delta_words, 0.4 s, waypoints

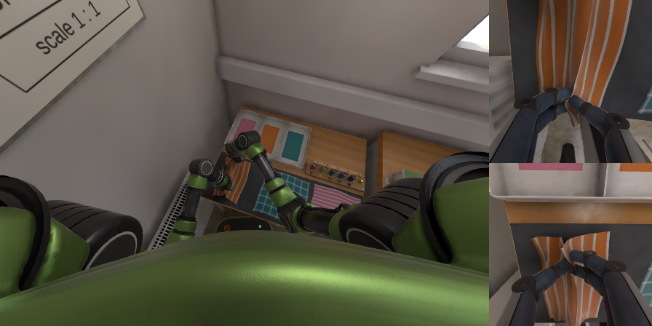R -47 811 383, 1 100 -1, 97 -1 -24, 0, tips 0 -6 143, 12 7 145, -12 7 144. L -99 809 219, 0 100 0, 96 0 -29, 0, tips 0 5 142, 12 -7 145, -12 -7 145. Base. Head -3 66. Camera 877, 0 91 41, 100 0 0

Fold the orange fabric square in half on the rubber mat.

R left 17 up 38 away 4 cw 5t500507497i500495498m500495498 L left 17 up 39 away 4 ccw 1t500495498i500504499m500505498 B500500500 E497495
